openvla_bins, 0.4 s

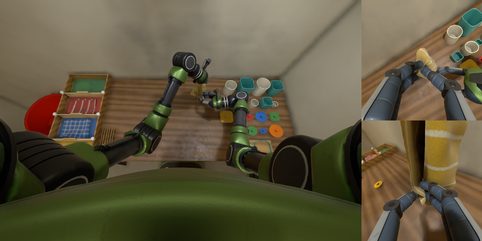R 132 -150 915, -68 -36 64, 68 -62 38, 0, tips 0 -6 147, 12 4 148, -12 4 147. L 111 -235 801, 19 -19 96, 78 63 -3, 0, tips 0 7 146, 12 -5 148, -12 -4 147. Base. Head 0 69. Camera 963, 0 -36 -93

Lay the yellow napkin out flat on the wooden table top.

134 124 121 150 155 101 0 128 128 128 128 128 128 128 128 128 108 130 130 124 127 112 0 128 128 128 128 128 128 128 128 128 128 128 128 128 128
